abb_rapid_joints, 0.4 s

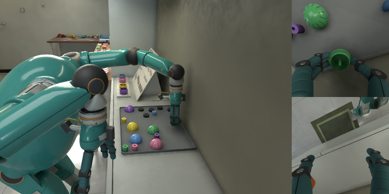R joints -28 81 82 124 -72 115 135, 250 -480 168, 0 0 -100, 36 93 0, 126, tips 0 -75 146, 12 74 147, -12 74 147. L joints 121 30 -84 67 -82 82 130, 582 -32 52, 6 -3 -100, 40 92 0, 48, tips 0 33 145, 12 -32 146, -12 -32 147. Torso joints 393. Base. Camera 301 -908 543, 14 91 -38, 99 -14 2
T_ROB_R: MoveAbsJ [-28.2,80.8,82.2,123.7,-72.4,115.4,135.1], vmax, fine, tool0;
T_ROB_R: g_MoveTo 126.1;
T_ROB_R: Set_thumb [0.0,-74.9,145.6];
T_ROB_R: Set_index [11.5,73.7,146.7];
T_ROB_R: Set_middle [-11.5,73.7,146.7];
T_ROB_L: MoveAbsJ [120.9,29.9,-84.5,67.2,-81.9,81.9,129.5], vmax, fine, tool0;
T_ROB_L: g_MoveTo 47.8;
T_ROB_L: Set_thumb [0.0,32.7,145.0];
T_ROB_L: Set_index [11.5,-32.1,146.5];
T_ROB_L: Set_middle [-11.5,-32.4,146.6];
Set_torso [392.6];
Set_base [0.0,0.0,0.0];

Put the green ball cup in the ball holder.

T_ROB_R: Set_index [11.5,73.6,146.8];
T_ROB_R: Set_middle [-11.5,73.6,146.8];
T_ROB_L: MoveAbsJ [122.5,30.3,-83.6,66.8,-80.9,83.7,129.2], vmax, fine, tool0;
T_ROB_L: g_MoveTo 33.0;
T_ROB_L: Set_thumb [0.0,22.5,142.8];
T_ROB_L: Set_index [11.5,-24.0,145.0];
T_ROB_L: Set_middle [-11.5,-23.4,144.5];
Set_base [-0.1,0.1,0.0];
